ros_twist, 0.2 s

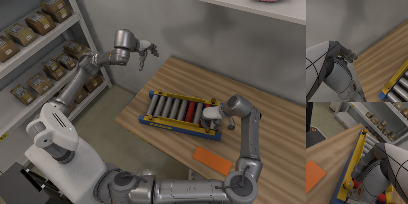R 578 -321 143, 2 -3 -100, -23 97 -3, 25, tips 13 16 134, 23 58 135, 5 56 136, -12 53 131. L 641 67 348, 0 0 -100, -100 0 0, 104, tips 9 10 133, 25 -112 135, 7 -113 135, -11 -113 131. Base. Camera 59 -505 1103, 41 43 -80, 59 -80 -12

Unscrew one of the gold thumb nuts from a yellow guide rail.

right_twist: {linear: {x: 0.031, y: 0.013, z: -0.016}, angular: {x: 0.10, y: 0.06, z: -0.31}}
right_gripper: {position: 0.024}
right_thumb: {thumb_x: 0.000, thumb_y: 0.000, thumb_z: 0.000}
right_index: {index_x: 0.000, index_y: 0.000, index_z: 0.000}
right_middle: {middle_x: 0.000, middle_y: 0.000, middle_z: 0.000}
right_ring: {ring_x: 0.000, ring_y: 0.000, ring_z: 0.000}
left_twist: {linear: {x: 0.000, y: 0.000, z: 0.000}, angular: {x: 0.00, y: 0.00, z: 0.00}}
left_gripper: {position: 0.104}
left_thumb: {thumb_x: 0.000, thumb_y: 0.000, thumb_z: 0.000}
left_index: {index_x: 0.000, index_y: 0.000, index_z: 0.000}
left_middle: {middle_x: 0.000, middle_y: 0.000, middle_z: 0.000}
left_ring: {ring_x: 0.000, ring_y: 0.000, ring_z: 0.000}
cmd_vel: {linear: {x: 0.000, y: 0.000}, angular: {z: 0.00}}
